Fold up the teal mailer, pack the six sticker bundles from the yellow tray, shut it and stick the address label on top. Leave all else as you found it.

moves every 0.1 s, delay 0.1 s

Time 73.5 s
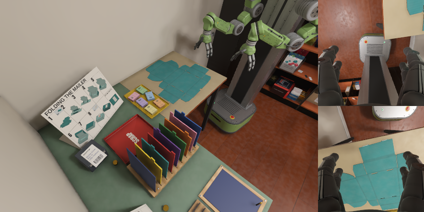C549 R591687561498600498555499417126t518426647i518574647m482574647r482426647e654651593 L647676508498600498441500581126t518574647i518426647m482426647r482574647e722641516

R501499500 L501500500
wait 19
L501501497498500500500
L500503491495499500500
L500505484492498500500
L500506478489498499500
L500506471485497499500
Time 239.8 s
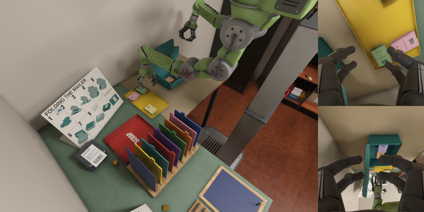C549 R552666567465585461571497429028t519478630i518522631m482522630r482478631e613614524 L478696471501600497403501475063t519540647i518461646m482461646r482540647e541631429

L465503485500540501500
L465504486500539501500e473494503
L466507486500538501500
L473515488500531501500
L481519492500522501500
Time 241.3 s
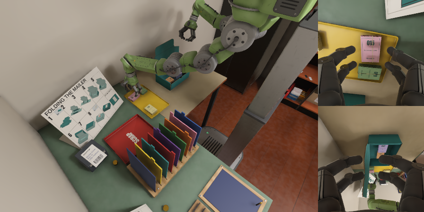C549 R552666566465585461571497429028t519478630i518522631m482522630r482478631e613615524 L452705463498600497419500558063t519540647i518461646m482461646r482540647e521625431

hold
L502510500
L501521499
L501522499500500501500
L500517499
L501509499
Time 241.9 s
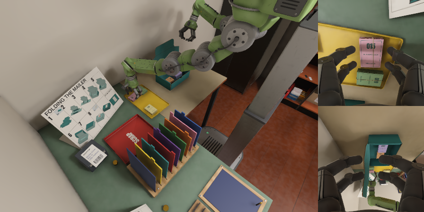C549 R552666566465585461571497429028t519478630i518522631m482522630r482478631e613615524 L452712463498600497419500558063t519540647i518461646m482460646r482540647e519625432

hold
L502499499
hold
hold
hold
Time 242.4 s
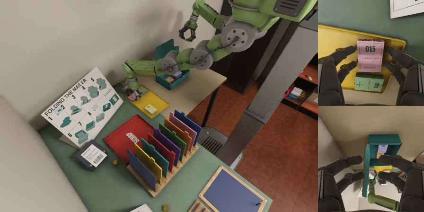C549 R552666566465585461571497429028t519478630i518522631m482522630r482478631e613615524 L452715463498600497419500558063t519540647i518461646m482460646r482540647e518624433

hold
hold
L502498498
hold
hold
L502499499
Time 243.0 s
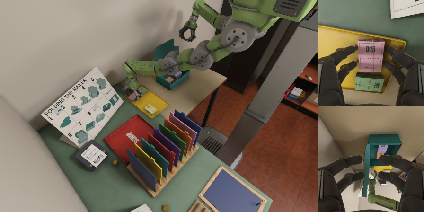C549 R552666566465585461571497429028t519478630i518522631m482522630r482478631e613615524 L452715463498600497419500558063t519540647i518461646m482460646r482540647e519624432

hold
Lt500494500i500506500m500506500r500494500
Lt500489500i500511500m500511500r500489500
Lt500497500i500505500m500505500r500495500
Lt500493498i500511498m500511498r500488498
Lt500488497i500517496m500517496r500483496
Lt500486497i500520495m500520495r500480495
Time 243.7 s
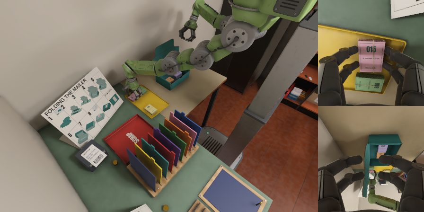C549 R552666566465585461571497429028t519478630i518522631m482522630r482478631e613615524 L452715463498600497419500558050t519533646i518468646m482468646r482533647e519624432

L501492499
L502479499
L503464500501498500500
L507450501501495500500
L507455500500495500500
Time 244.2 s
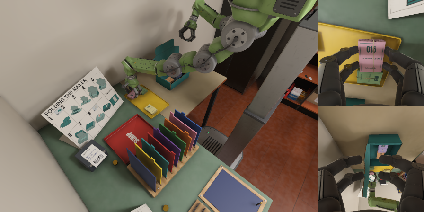C549 R551666566465585461571497429028t519478630i518522631m482522630r482478631e613615524 L452707463498600498418499557047t519532646i518469646m482469646r482532646e522627430

L504477500
L501494500
hold
hold
hold
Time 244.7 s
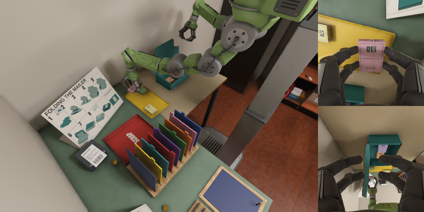C549 R552666567465585461571497429028t519478630i518522631m482522630r482478631e613615524 L454695463497600498416499554047t519532646i518469646m482469646r482532646e525626429

L517494505500484499500
L532491511500468499500
L537493514500462500500
L536497514500462500500
L536499514500462499500
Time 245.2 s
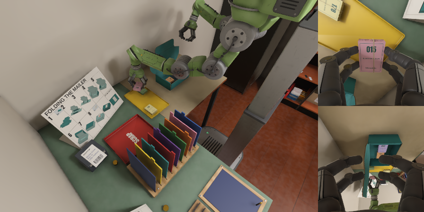C549 R552666566465585461571497429028t519478630i518522631m482522630r482478631e613615524 L467693467499600497401499511047t519532646i518469646m482469646r482532646e536629429

L535500514500461499500e521505500
L535499514500461499500e520506500
L535499513500462499500e519504499
Re499499501 L533499514500463499500e516499500
L532500516500462499500
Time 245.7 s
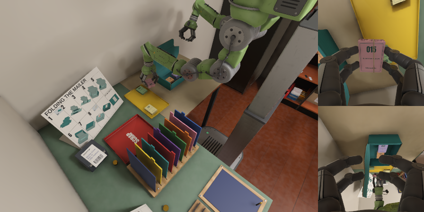C549 R552666567465585461571497429028t519478630i518522631m482522630r482478631e613615524 L489692475501600497418499442047t519532646i518469646m482469646r482532646e547631428

L530500519501462500500
L528500520501462500500
L525499521500462499500
L523499523500462499500
L523499524501463499500
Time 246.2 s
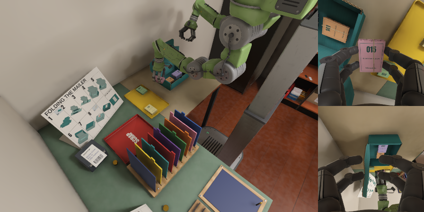C549 R552666567465585461571497429028t519478630i518522631m482522630r482478631e613615524 L504693487502600499471499404047t519532646i518469646m482469646r482532646e552630430

L524499523501462500500
L523499523501462500500
L523499524501462500500
L522500524501462499500
L521506522501465499500
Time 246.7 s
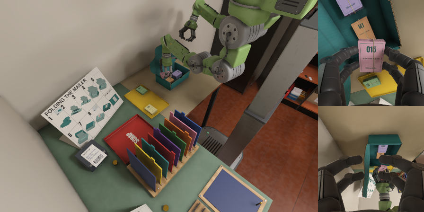C549 R552666567465585461571497429028t519478630i518522631m482522630r482478631e613615524 L517693503502600501541500409047t519532646i518469646m482469646r482532646e555626436

L514523514500476500500
L507538505500488500500
L502536500
L500525499
L500513498
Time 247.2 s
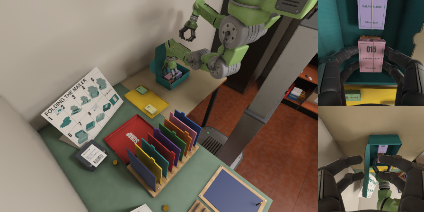C549 R552666567465585461571497429028t519478630i518522631m482522630r482478631e613615524 L523706511502600501572499431047t519532646i518469646m482469646r482532646e555626443

L500504497
hold
hold
hold
hold
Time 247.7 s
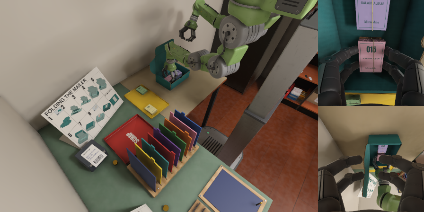C549 R552666567464585461571497429028t519478630i518522631m482522630r482478631e613615524 L523710511502600502572500431047t519532646i518469646m482469646r482532646e555627443

hold
L499499498
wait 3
Lt500494499i500510498m500510498r500490498
L500500499t500501500i500501500m500501500r500499500
Li500499500m500499500r500501500
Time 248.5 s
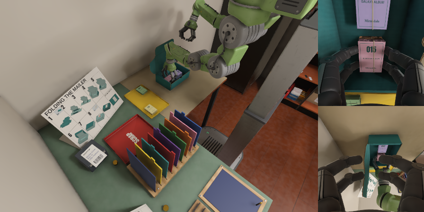C549 R552666567465585461571497429028t519478630i518522631m482522630r482478631e613615524 L523710511502600502572500431048t519532646i518469646m482469646r482532646e554627443

Lt500501500i500498500m500498500r500501500
Lt500501500i500498500m500498500r500502500
Lt500502500i500498500m500498500r500502500
Lt500506500i500494500m500494500r500506500
hold
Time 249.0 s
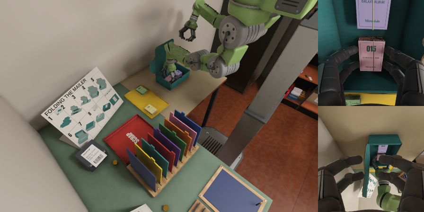C549 R552666567465585461571497429028t519478630i518522631m482522630r482478631e613615524 L523710511502600502572500431054t519535646i518466646m482466646r482535647e554627443

hold
hold
L501492499i500499500
L501480499
L498468495500497500500
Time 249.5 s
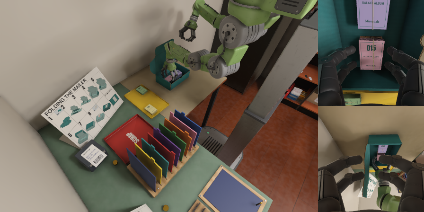C549 R552666567465585461571497429028t519478630i518522631m482522630r482478631e613615524 L523706511502600502572500431063t519540646i518461646m482461646r482540647e555627442

L491459487500492500500
L478465473500483500500
L464483456500472500500
L455496447500465499500e490504476
L453501445499463499500
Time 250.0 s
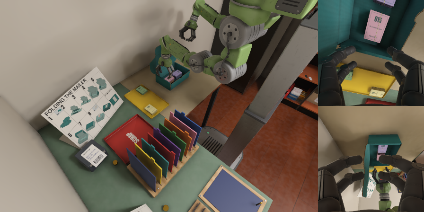C549 R552666567464585461571497429028t519478630i518522631m482522630r482478631e613615524 L510693498501600503590501457063t519540646i518461646m482461646r482540647e554624434

L454502454499463500500
L457503468499464500500
L459505482499463501500
L462507494499463501500
L463508502500464501500
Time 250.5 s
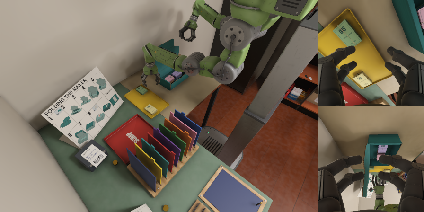C549 R552666566465585461571497429028t519478630i518522631m482522630r482478631e613615524 L484695481500600503597499526063t519540646i518461646m482461646r482540647e545623428

L464508507500464501500
Re499498501 L469513508500468501500e469493518
L477520507501476501500
L487519504501485501500
L495508501
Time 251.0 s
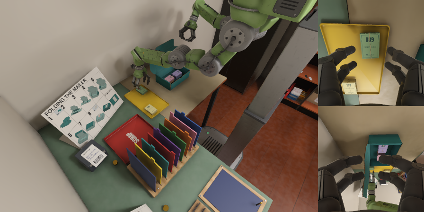C549 R551666567465585461571497429028t519478630i518522631m482522630r482478631e613615524 L466703484499600502568499573063t519540646i518461646m482461646r482540647e528618437

hold
hold
L501499500500500501500
hold
hold
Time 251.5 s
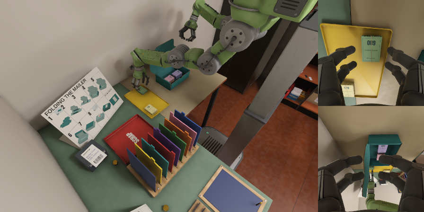C549 R552666566464585461571497429028t519478630i518522631m482522630r482478631e613615524 L465705484498600502566500575063t519540646i518461646m482461646r482540647e527618438

hold
hold
L502499499
hold
hold
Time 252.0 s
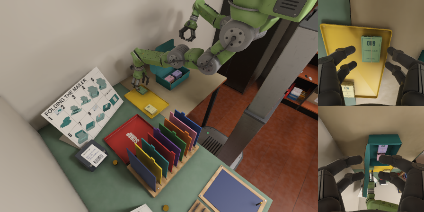C549 R552666566465585461571497429028t519478630i518522631m482522630r482478631e613615524 L465705484498600502566500575063t519540646i518461646m482461646r482540647e527618438

L501499500
hold
L501501499
L502510499
L502519500
L502521500
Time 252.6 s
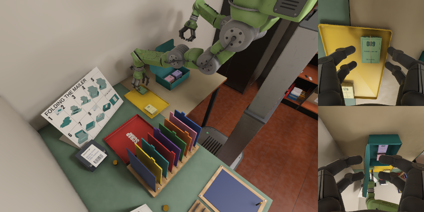C549 R552666567465585461571497429028t519478630i518522631m482522630r482478631e613615524 L465707485498600502566500575063t519540646i518461646m482461646r482540647e526619439

L501518499
L501510498
L501502498
hold
hold
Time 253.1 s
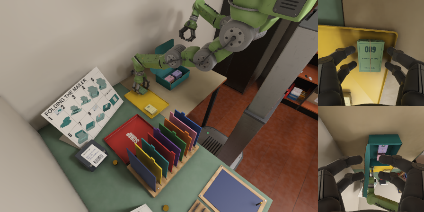C549 R552666567465585461571497429028t519478630i518522631m482522630r482478631e613615524 L465715485498600502566500575063t519540646i518461646m482461646r482540647e524620441

L502499499500501500500
Lt500497500i500503500m500503500r500497500
L501499499t500492500i500508500m500508500r500492500
Lt500498500i500502500m500502500r500498500
Lt500495499i500508499m500508499r500492499
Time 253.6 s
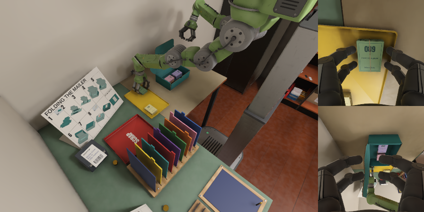C549 R552666567465585461571497429028t519478630i518522631m482522630r482478631e613615524 L466715485498600502567500575057t519537646i518463646m482463646r482537647e524620441

Lt500498500i500502500m500502500r500498500
Lt500496500i500504500m500504500r500495500
Lt500499500r500497500
Lt500494499i500511498m500511498r500489498
Lt500488498i500518496m500518496r500482496
Lt500486497i500520495m500520495r500479495
L501497499
L501486499
L502473499e508499495
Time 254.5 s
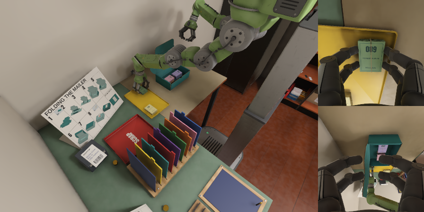C549 R552666567465585461571497429028t519478630i518522631m482522630r482478631e613615524 L466714485498600502567500575047t519532646i518469646m482469646r482531646e524620441

L505457499500503500500
L508449498500505500500
L506465498
hold
L501499499499501499500
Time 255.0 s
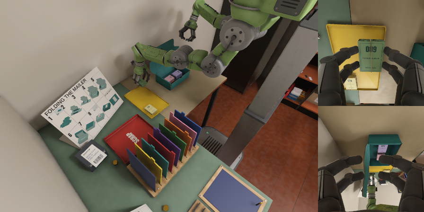C549 R552666566465585461571497429028t519478630i518522631m482522630r482478631e613614524 L468695485497600503570500572047t519532646i518469646m482469646r482531646e531618436

hold
L503498500500503499500
L519494499500515500500
L536491497500529500500
L545493498500536500500
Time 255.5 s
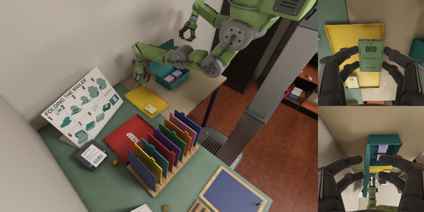C549 R551666567465585461571497429028t519478630i518522631m482522630r482478631e613614524 L471694485498600502577500564047t519532646i518469646m482469646r482531646e533619435

L547496503500538500500
L549499512500538499500e528512494
L551501523500537499500e524510500
L550501535499534499500e518504510
L549499545499530499500
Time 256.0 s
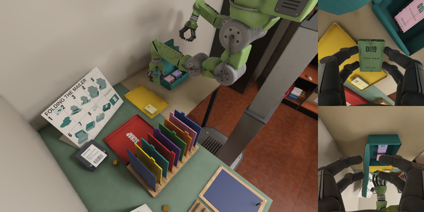C549 R552666566465585461571497429028t519478630i518522631m482522630r482478631e613615524 L499693490499600503600501499047t519532646i518469646m482469646r482531646e551625430

L549499550500528499500
L549499551501527499500
L549498550501526499500
L546500548501525499500
L537512538501520500500
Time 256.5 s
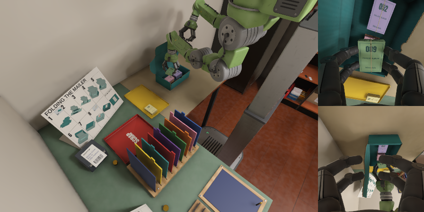C549 R552666567465585461571497429028t519478630i518522631m482522630r482478631e613615524 L527693516501600502586500448047t519532646i518469646m482469646r482531646e557623444

L525525526501513500500
L513528512501507499500
L504523503
L500513499
hold
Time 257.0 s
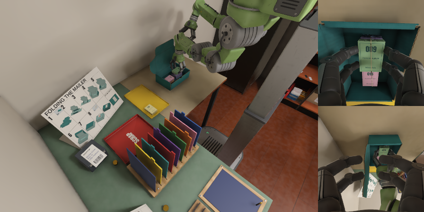C549 R552666567464585461571497429028t519478630i518522631m482522630r482478631e613615524 L540704529502600501572499430047t519532646i518469646m482469646r482531646e559623456

hold
hold
Lt500491498i500515497m500515497r500485497
Lt500497499i500505499m500505499r500495499
Lt500501500i500499500m500499500r500501500
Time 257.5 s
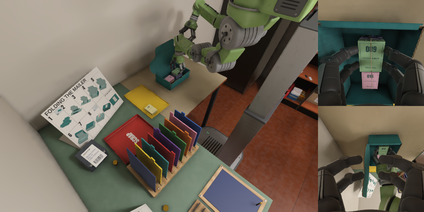C549 R552666567464585461571497429028t519478630i518522631m482522630r482478631e613615524 L539705529502600502572500431047t519532646i518469646m482469646r482532647e559623455

L500499498t500501500i500499500m500499500r500501500
Lt500501500i500498500m500498500r500501500
Lt500502500i500498500m500498500r500502500
Lt500506500i500494500m500494500r500506500
Li500494500r500506500
hold
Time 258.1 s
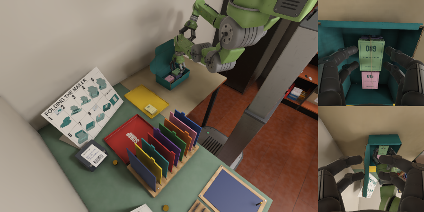C549 R552666567465585461571497429028t519478630i518522631m482522630r482478631e613615524 L539705528502600502572500431058t519537646i518464646m482463646r482537647e559623455

Lm500498500
L500497498
L500487499
L498476497500499501500
L488472484500493500500
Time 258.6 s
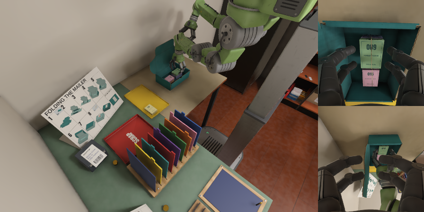C549 R552666567465585461571497429028t519478630i518522631m482522630r482478631e613615524 L539700528502600502572500431063t519540646i518461646m482461646r482540647e559622454

L475474470500486500500e494501476
L463484457500480500500e491507470
L455495449500475500500
L452502446499474499500
L451502447499473499500
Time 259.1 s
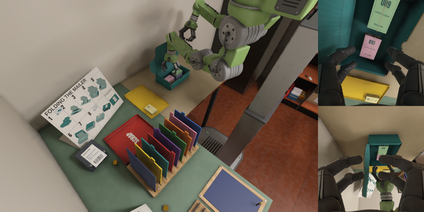C549 R552666566465585461571497429028t519478630i518522631m482522630r482478631e613614524 L521692510501600504591501459063t519540646i518461646m482461646r482540647e556625440

L453501447499473500500
L456501444499472501500
L464503440499470501500
L472505435499468500500
L480508431499467500500
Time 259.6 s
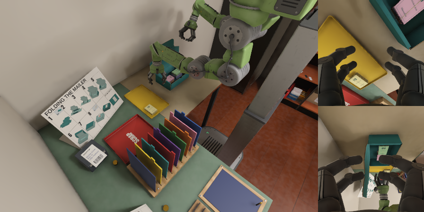C549 R552666567465585461571497429028t519478630i518522631m482522630r482478631e613614524 L496694480500600504599499512063t519540646i518461646m482461646r482540647e552626426

L485509429499466501500
L487509429499466501500e512507475
L488510433499467500500e509507480
L492517451499475500500
L495523470499485500500
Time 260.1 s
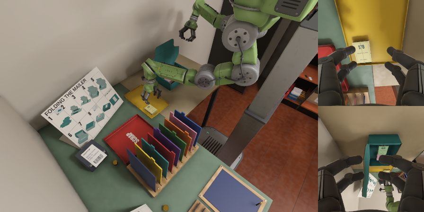C549 R552666566464585461571497429028t519478630i518522631m482522630r482478631e613614524 L486699443498600503574499567063t519540646i518461646m482461646r482540647e558629411

L498517486499493500500
L500505496
hold
hold
L501510498500501501500
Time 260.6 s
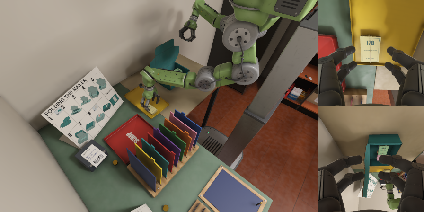C549 R552666566465585461571497429028t519478630i518522631m482522630r482478631e613614524 L485705438498600502567499574063t519540646i518461646m482461646r482540647e558631409

L500521497499502501500
L500523497
L501519498
L501511499
hold
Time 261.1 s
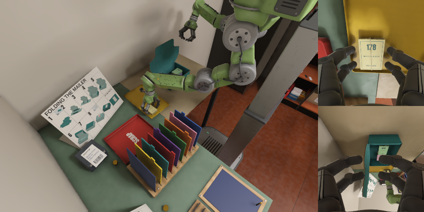C549 R551666566465585461571497429028t519478630i518522631m482522630r482478631e613614524 L485715437498600501569500573063t519540646i518461646m482461646r482540647e557633410

hold
hold
Lt500497500i500503500m500503500r500497500
Lt500492500i500508500m500508500r500492500
Lt500499500i500502500m500502500r500498500
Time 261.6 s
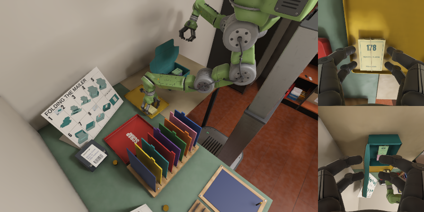C549 R552666566465585461571497429028t519478630i518522631m482522630r482478631e613614524 L485715437498600501569501573060t519538646i518462646m482462646r482538647e557634410

Lt500495499i500508499m500508499r500492499
Lt500498500i500502500m500502500r500498500
Lt500496500i500504500m500504500r500495500
Lt500499500i500501500m500502500r500498500
Lt500494499i500510499m500510499r500490498
Lt500489498i500518496m500518496r500482496
Lt500486497i500521495m500521495r500479495
L501497500i500519495
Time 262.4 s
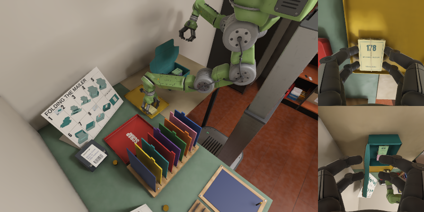C549 R552666566465585461571497429028t519478630i518522631m482522630r482478631e613614524 L485715437498600501569501573048t519532646i518469646m482469646r482532646e557634410

L500486500m500519495
L500472501
L500457506500502500500
L500450511500504500500
L500466508
